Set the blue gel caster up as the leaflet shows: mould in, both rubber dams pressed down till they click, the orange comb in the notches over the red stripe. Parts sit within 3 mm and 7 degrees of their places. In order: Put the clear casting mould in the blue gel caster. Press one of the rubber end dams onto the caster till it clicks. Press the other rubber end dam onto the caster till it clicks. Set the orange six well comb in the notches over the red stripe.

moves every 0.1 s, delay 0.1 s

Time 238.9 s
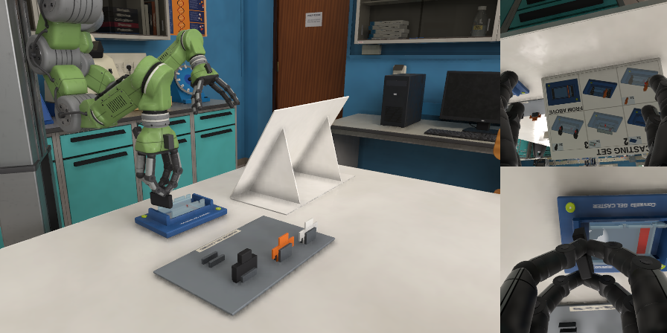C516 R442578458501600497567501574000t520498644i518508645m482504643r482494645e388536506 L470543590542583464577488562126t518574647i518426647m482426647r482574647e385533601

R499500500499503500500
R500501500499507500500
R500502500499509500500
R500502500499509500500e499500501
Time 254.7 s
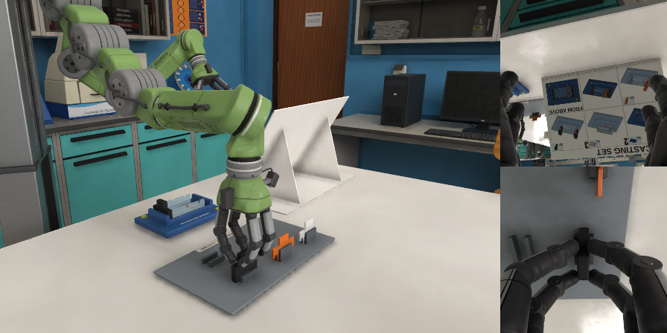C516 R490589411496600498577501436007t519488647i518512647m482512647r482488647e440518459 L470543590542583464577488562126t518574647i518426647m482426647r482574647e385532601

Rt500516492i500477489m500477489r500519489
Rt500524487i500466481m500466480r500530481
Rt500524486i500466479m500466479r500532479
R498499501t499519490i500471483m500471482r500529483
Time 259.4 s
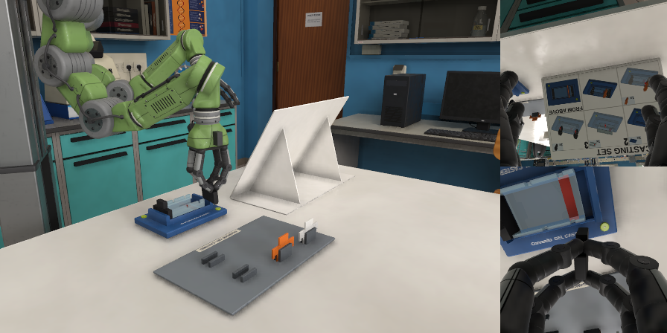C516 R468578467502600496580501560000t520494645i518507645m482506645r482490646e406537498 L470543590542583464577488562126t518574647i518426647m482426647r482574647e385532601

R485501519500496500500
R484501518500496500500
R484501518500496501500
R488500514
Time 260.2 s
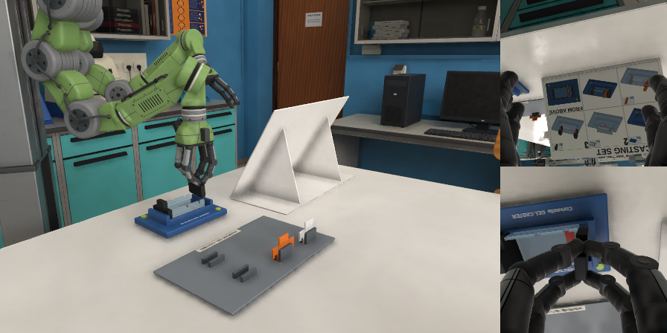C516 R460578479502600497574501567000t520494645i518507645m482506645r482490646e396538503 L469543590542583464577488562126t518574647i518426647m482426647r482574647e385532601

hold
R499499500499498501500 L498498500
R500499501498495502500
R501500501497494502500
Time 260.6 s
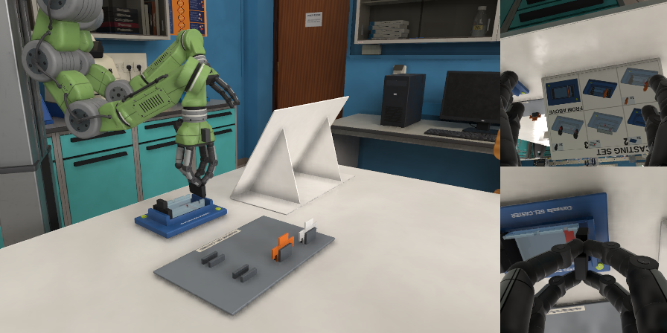C516 R460578479500600496573502569000t520494645i518507645m482506645r482490646e396538502 L469542590542583464577488562126t518574647i518426647m482426647r482574647e385532601

R501501501497495502500e502494500
R501500501497495502500
R501500501497495502500
R500500501
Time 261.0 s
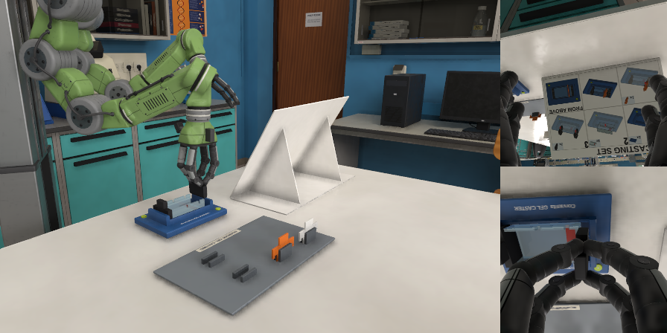C516 R462578478497600492567508574000t520494645i518507645m482506645r482490646e397536502 L470542590542583464577488562126t518574647i518426647m482426647r482574647e385532601

hold
hold
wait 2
R499500500
hold
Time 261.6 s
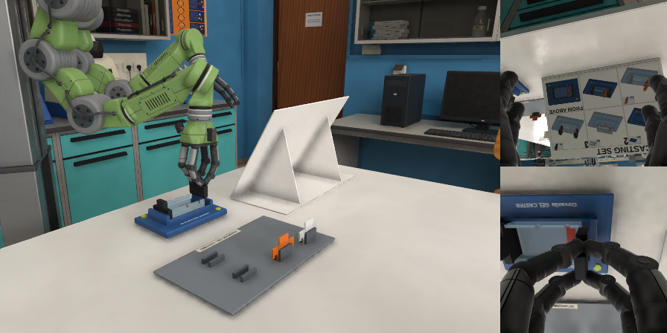C516 R462578478497600491566509575000t520494645i518507645m482506645r482490646e398536502 L469542590542583464577488562126t518574647i518426647m482426647r482574647e385532601

hold
hold
R499501500
R498502500500499499500e498498500
R498503500e498498501
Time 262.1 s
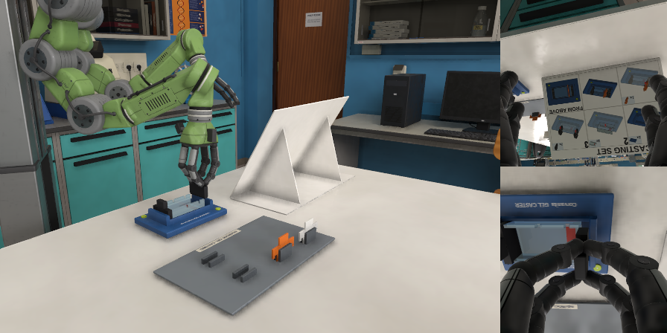C516 R462579478497600491566509575000t520494645i518507645m482506645r482490646e398536502 L469542590542583464577488562126t518574647i518426647m482426647r482574647e385532601

R498503500500500500500e498498500
R499504501
R500504501
R500504500
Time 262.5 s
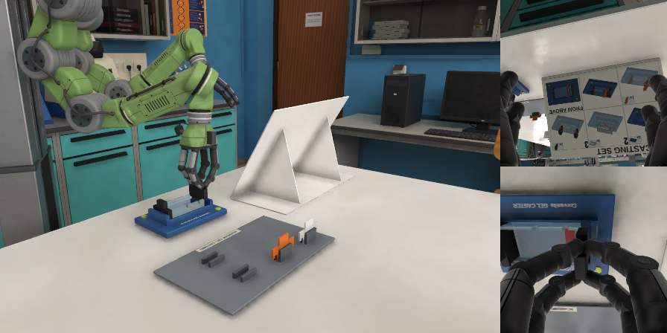C516 R462580478497600491565509575000t520494645i518507645m482506645r482490646e397535503 L469542590542583464577488562126t518574647i518426647m482426647r482574647e385532601

R499503500
R498502500
R498502500
hold
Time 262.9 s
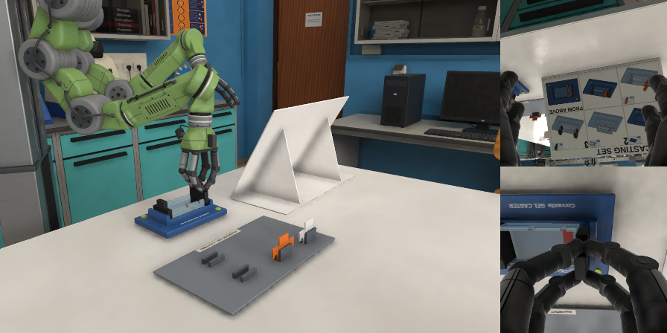C516 R462582478497600491565509575000t520494645i518507645m482506645r482490646e396536503 L470542590542583464577488562126t518574647i518426647m482426647r482574647e385532601

hold
hold
R499501500
R499503500
R499503500
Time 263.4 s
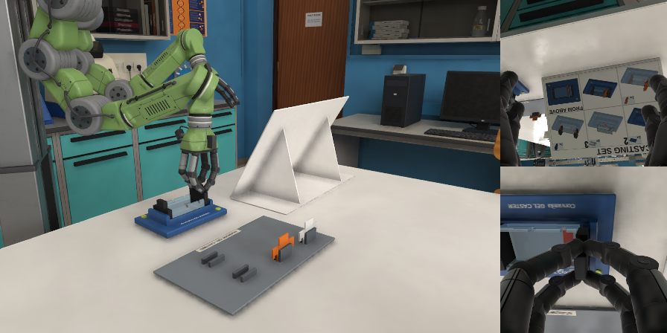C516 R462583478497600491565509575000t520494645i518507645m482506645r482490646e396537503 L469542590542583464577488562126t518574647i518426647m482426647r482574647e385532601

R499502500
R499502500
R499503500
R499503500
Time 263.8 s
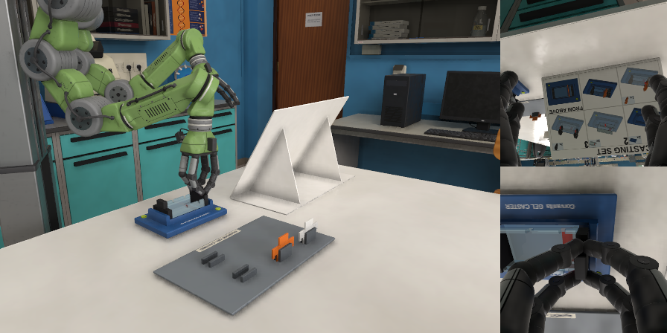C516 R462584478497600491565509575000t520494645i518507645m482506645r482490646e396537503 L469542590542583464577488562126t518574647i518426647m482426647r482574647e385532601

R499502500
R499502500
R499503500
R499503500
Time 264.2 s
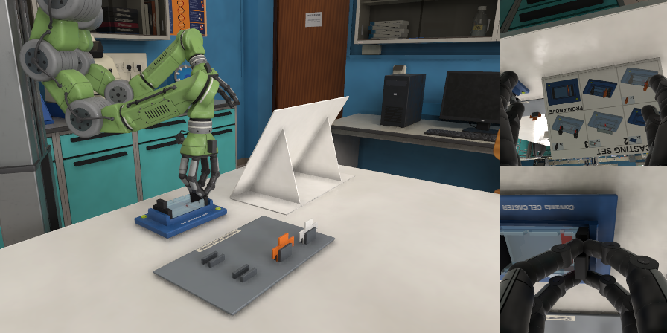C516 R462586478497600491565509575000t520494645i518507645m482506645r482490646e396538503 L469542590542583464577488562126t518574647i518426647m482426647r482574647e385532601

R499504500
R499505500
R499507500
R499508500
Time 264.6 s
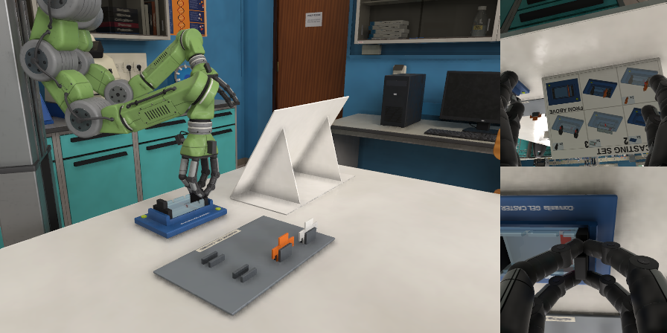C516 R462586479497600491565509575000t520494645i518507645m482506645r482490646e396538503 L469542590542583464577488562126t518574647i518426647m482426647r482574647e385532601

R499509500
R499511500
R499512500
R499513500
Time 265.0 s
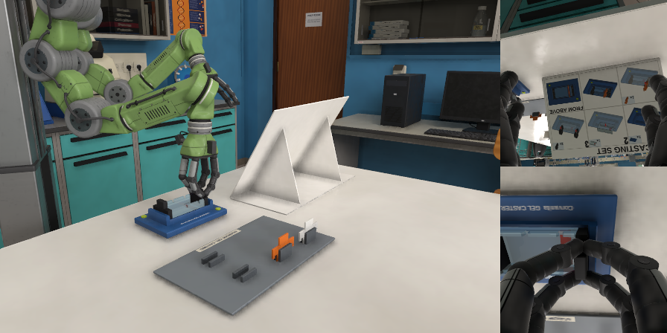C516 R462586479498600491566509575000t520494645i518507645m482506645r482490646e396538503 L469542590542583464577488562126t518574647i518426647m482426647r482574647e385532601

R499515501
hold
hold
hold
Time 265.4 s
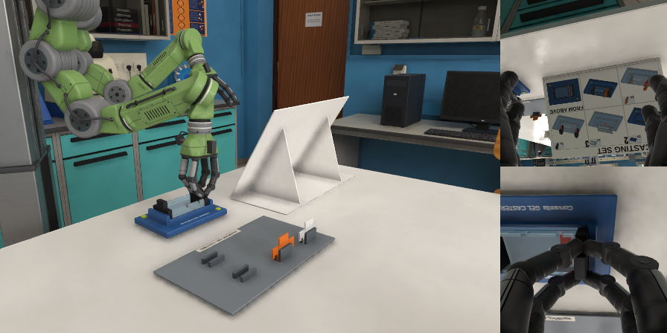C516 R462586479498600490566509575000t520493645i518506645m482506645r482490646e397538503 L468542590542583464577488562126t518574647i518426647m482426647r482574647e385532601

R499513500
R499511500
R499509500
R499506500
R499505500
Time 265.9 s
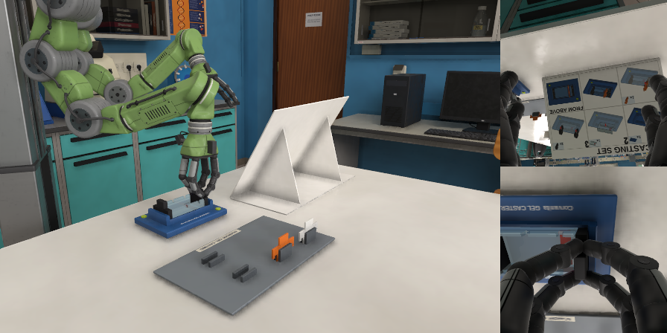C516 R462586479498599490566509575000t520493645i518506645m482506645r482490646e396538503 L469542590542583464577488562126t518574647i518426647m482426647r482574647e385532601

R499503500
R499501500
R499499500
R499497500
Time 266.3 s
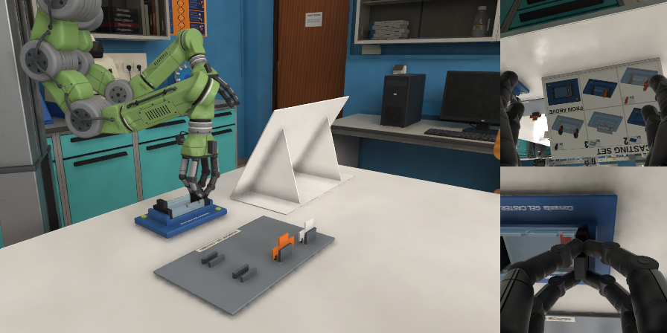C516 R462586479497600491565509575000t520493645i518506645m482506645r482490646e396538503 L469542590542583464577488562126t518574647i518426647m482426647r482574647e385532601

R499495500
hold
hold
R499497501
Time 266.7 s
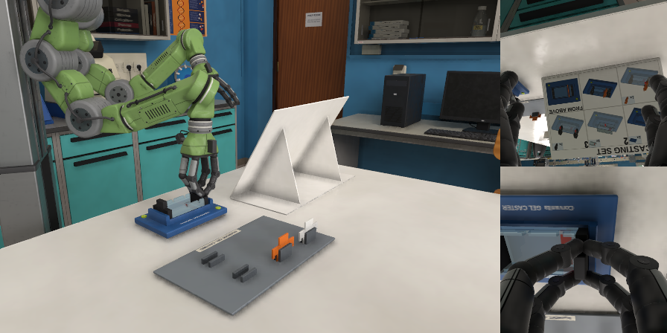C516 R462585478497600491566509575000t520493645i518506645m482506645r482490646e396538503 L470542590542583464577488562126t518574647i518426647m482426647r482574647e385532601

hold
hold
R499499500
R499501500
R499502500
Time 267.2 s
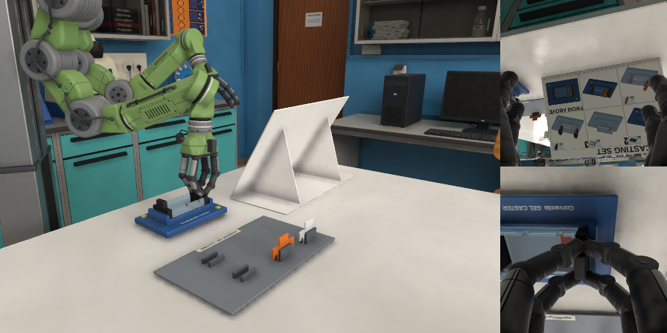C516 R462585478497600491565508575000t520493645i518506645m482506645r482490646e396538503 L470542590542583464577488562126t518574647i518426647m482426647r482574647e385532601

R499502500
hold
hold
hold
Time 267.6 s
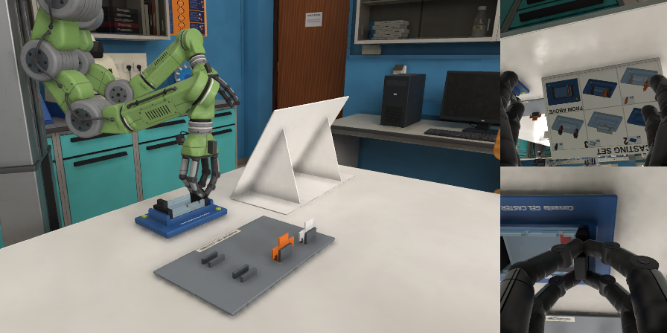C516 R462586479497600491566509575000t520494645i518507645m482506645r482490646e396538503 L469542590542583464577488562126t518574647i518426647m482426647r482574647e385532601

Rt499521487i500470480m500470480r500532480
Rt499511493i500481489m500481488r500521488
Rt499491500i500505499m500505499r500498498
Rt499478502i500522502m500523502r500481501
R498500500t499475502i500526502m500527502r500478501
Rt499475502i500522502m500523502r500478501
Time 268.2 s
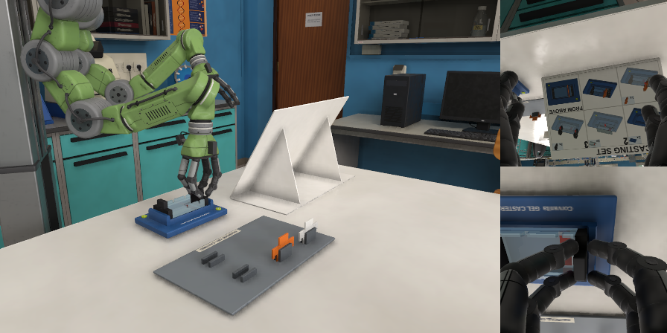C516 R462586479497600491565509575021t519481646i518518646m482517646r482481646e396538503 L470542590542583464577488562126t518574647i518426647m482426647r482574647e385532601

Rt500492500i500509500m500510500r500491500
Rt500499500i500502500m500502500r500499500
Rt500503500
hold
